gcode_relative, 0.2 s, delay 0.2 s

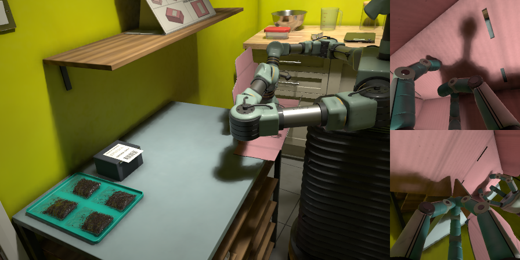R 462 -160 850, -7 70 -71, -8 70 71, 0, tips 0 -5 146, 6 2 146, -4 3 147. L 397 56 813, 3 -25 -97, -6 97 -25, 49, tips 0 -21 116, 31 -19 145, -33 -20 147. Base. Camera 87 1147 1413, 45 -75 -48, -88 -47 -8

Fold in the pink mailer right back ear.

T1 G91 G1 X-6.8 Y12.4 Z2.5 A0.4 B0.5 C-2.3 S48.6
T2 G91 G1 X0.0 Y0.0 Z0.0 A0.0 B0.0 C0.0 S48.5
